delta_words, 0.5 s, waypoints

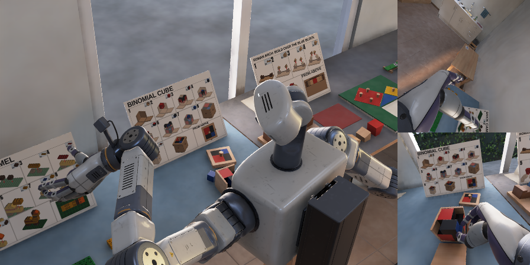R 197 1409 1464, -68 71 -18, -25 0 97, 7, tips 15 31 124, 15 62 126, 6 43 74, -10 41 65, -22 39 59. L -327 870 925, -77 34 54, 43 -35 83, 96, tips 15 12 123, 21 -106 124, 4 -106 125, -13 -107 122, -28 -104 102. Base. Camera 2225, 1 63 78, 100 -1 0

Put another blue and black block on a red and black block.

R left 3 down 4 near 17 cw 27 tipright 15 close 2t500502500i501500500m500500500r500500499l500500500 L left 1 B500500500
